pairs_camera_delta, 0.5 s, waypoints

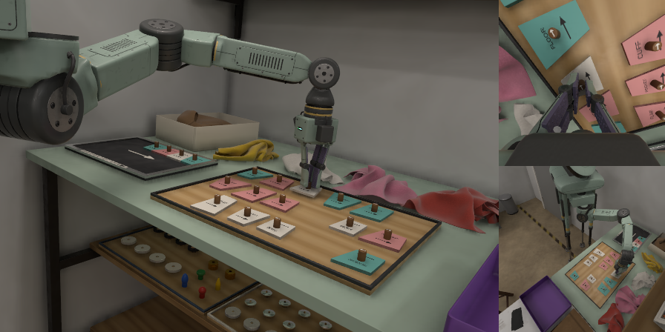R 140 31 987, -9 96 27, -91 3 -42, 11. Base. Camera 319, 9 -96 -26

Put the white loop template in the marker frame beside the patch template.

position x=-54 y=-52 z=+27 rotation rx=+0.0 ry=-0.1 rz=+0.0 grip=-3 | base forward=+0 left=+0 turn_left=+0.0
